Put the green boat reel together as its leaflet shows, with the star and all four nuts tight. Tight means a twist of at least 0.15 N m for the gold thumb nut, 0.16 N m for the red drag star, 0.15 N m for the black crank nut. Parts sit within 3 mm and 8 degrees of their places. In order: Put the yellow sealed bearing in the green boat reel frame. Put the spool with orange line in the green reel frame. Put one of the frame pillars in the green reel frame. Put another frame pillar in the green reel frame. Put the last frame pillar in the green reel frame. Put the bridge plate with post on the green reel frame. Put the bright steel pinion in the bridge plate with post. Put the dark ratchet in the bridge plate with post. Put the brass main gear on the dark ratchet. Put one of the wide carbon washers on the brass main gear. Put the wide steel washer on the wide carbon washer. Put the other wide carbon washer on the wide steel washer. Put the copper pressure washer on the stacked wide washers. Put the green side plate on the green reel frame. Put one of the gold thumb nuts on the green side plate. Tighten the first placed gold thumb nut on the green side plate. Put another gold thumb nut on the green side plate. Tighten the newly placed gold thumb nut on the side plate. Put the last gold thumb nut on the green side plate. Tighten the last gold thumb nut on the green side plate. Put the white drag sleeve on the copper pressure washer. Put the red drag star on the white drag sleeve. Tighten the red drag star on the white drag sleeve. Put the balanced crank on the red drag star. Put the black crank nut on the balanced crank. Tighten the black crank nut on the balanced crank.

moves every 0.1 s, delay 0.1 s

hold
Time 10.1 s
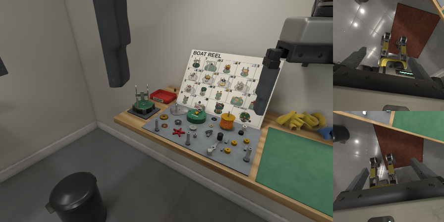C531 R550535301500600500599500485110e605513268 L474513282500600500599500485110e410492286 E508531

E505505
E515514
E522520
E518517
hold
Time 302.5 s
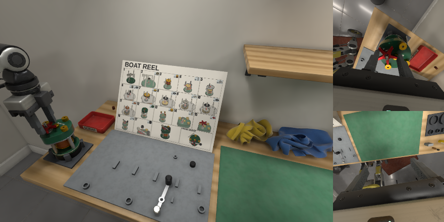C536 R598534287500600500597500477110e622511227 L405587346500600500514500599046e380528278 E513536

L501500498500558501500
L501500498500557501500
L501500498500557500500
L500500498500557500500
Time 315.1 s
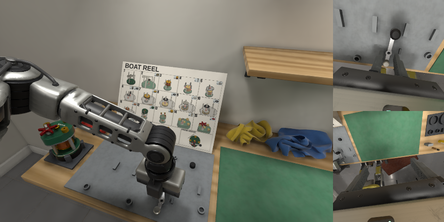C536 R598535287500600500597500477110e623512227 L495618305500600500593500462027e430534314 E513536

hold
hold
L500507501
L500512501
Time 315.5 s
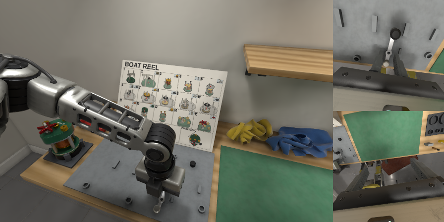C536 R598533287500600500597500477110e622511228 L495617305500600500592500462027e429533314 E513536

L500511500
L500508500
L500505500
hold
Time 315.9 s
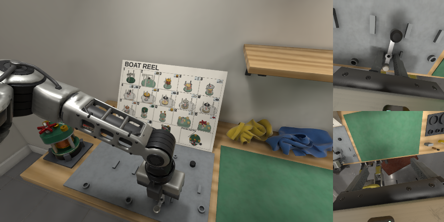C536 R598533287500600500597500477110e622511228 L495621306500600500592500462027e430536314 E513536

hold
L500502500500500500473
hold
hold
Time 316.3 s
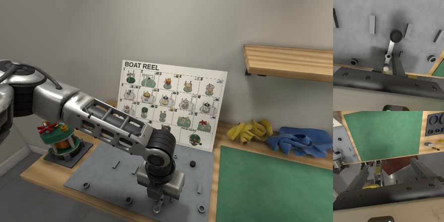C536 R598533287500600500597500477110e622511228 L495621306500600500592500462020e430536315 E513536

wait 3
L498488501
L495473502500502500500
L485464507500507500500
L472465512500513500500
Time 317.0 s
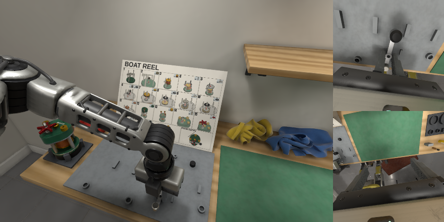C536 R598533287500600500597500477110e622511228 L494617306500600500592500462017e428532314 E513536

L462471516500518500500e459480483
L456477519500521501500
L454480520500521501500
L453481519500521501500
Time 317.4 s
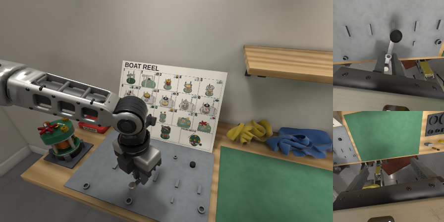C536 R598534287500600500597500477110e623511227 L481604312501600500582500442017e410525307 E513536

L454481519500522501500
L455482520500522500500
L455482520500522500500
L454481519500522501500
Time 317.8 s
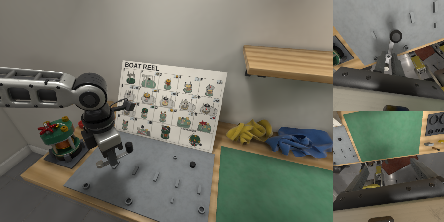C536 R598534287500600500597500477110e623512227 L458595322501600500555500417017e393525294 E513536

L454480519500522501500
L454480520500522501500
L454480520500522501500
L455481519500522501500
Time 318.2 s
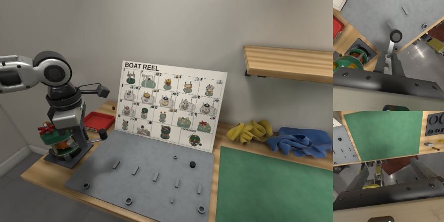C536 R598534287500600500597500477110e623512227 L438586330500600500525500403017e383527283 E513536

L455481519501522500500
L455482520501522500500e495498490
L455484520500522501500
L458487519500520501500
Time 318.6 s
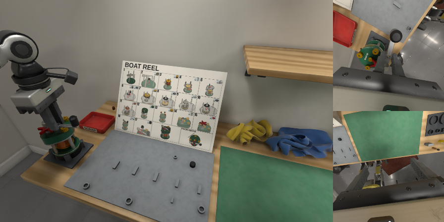C536 R598534287500600500597500477110e623511228 L418577339501600500492500400017e380527277 E513536

L471503513500514501500
L485516507501507501500
L495514503501503501500
hold
